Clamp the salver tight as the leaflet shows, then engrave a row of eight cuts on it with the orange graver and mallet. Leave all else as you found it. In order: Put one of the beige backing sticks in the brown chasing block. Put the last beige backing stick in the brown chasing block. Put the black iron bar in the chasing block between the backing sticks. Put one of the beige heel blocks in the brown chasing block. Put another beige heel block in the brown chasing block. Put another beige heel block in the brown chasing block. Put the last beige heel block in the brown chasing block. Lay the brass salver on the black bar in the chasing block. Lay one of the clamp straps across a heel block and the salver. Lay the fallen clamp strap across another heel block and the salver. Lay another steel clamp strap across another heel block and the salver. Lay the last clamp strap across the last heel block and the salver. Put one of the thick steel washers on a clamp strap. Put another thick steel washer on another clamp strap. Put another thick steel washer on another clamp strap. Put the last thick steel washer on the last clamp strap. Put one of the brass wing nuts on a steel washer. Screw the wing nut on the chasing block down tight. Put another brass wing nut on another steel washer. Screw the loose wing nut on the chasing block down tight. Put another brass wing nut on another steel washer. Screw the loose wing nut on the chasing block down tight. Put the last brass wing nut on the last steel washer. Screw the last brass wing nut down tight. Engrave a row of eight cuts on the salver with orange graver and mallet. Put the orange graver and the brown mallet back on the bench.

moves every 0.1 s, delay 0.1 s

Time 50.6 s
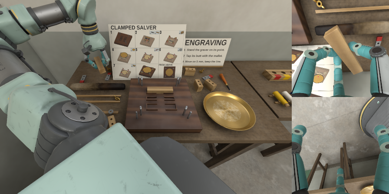C549 R619580171500600500432500574142t500418647i571541647m429541647e590548117 L442583374500600500411500454018t500527646i506489641m494489640e391533323 E547549

B506487566
B507486571
B507485575
B507485579
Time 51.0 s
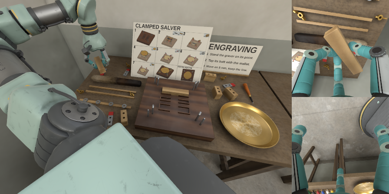C549 R619580171500600500432500574142t500418647i571541647m429541647e591548118 L442583374500600500411500454018t500527646i506489641m494489640e390533323 E547549

B508484581
B508484583
B508483584
B508483584
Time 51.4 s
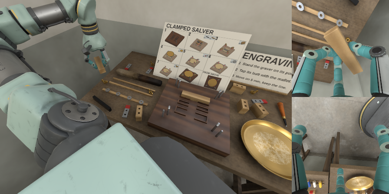C549 R619580171500600500432500574142t500418647i571541647m429541647e591548118 L442583374500600500411500454018t500527646i506489641m494489640e390533322 E547549

B508484584
B508484583
B508484581
B508485578
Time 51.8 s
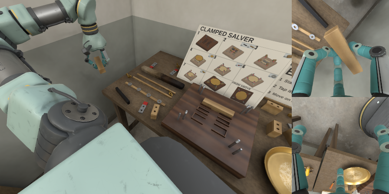C549 R619580171500600500432500574142t500418647i571541647m429541647e591548118 L442583374500600500411500454018t500527646i506489641m494489640e390533322 E547549

B507485575
B507486571
B506487566
B506488560
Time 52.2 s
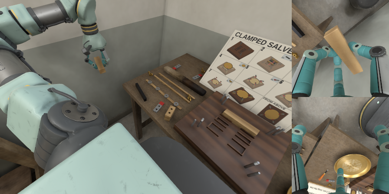C548 R619580171500600500432500574142t500418647i571541647m429541647e590548117 L442583374500600500411500454018t500527646i506489641m494489640e390533323 E547549

B505489555
B504491548
B503492541
B503493534
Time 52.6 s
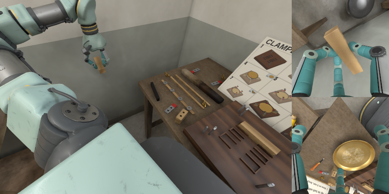C549 R618580171500600500432500574142t500418647i571541647m429541647e588548116 L442583374500600500411500454018t500527646i506489641m494489640e391533324 E547549

B503495527
B502496519
B501498511
hold
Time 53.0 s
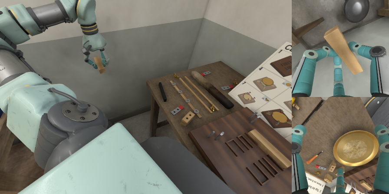C549 R619580171500600500432500574142t500418647i571541647m429541647e587548115 L442583374500600500411500454018t500527646i506489641m494489640e392533325 E547549

hold
hold
hold
hold
